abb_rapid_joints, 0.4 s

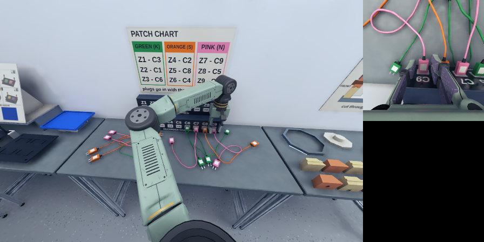R joints -47 100 81 93 80 99 117, 760 -1 914, 0 0 -100, -28 96 0, 36. Torso joints 617. Base. Camera 239 26 1358, 75 23 -62, 30 -95 0
MoveAbsJ [-47.0,99.5,80.8,92.6,80.0,98.6,116.7], vmax, fine, tool0;
g_MoveTo 36.1;
Set_torso [617.2];
Set_base [0.0,0.0,0.0];

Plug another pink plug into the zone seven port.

MoveAbsJ [-50.5,103.1,80.0,99.7,75.4,97.4,78.4], vmax, fine, tool0;
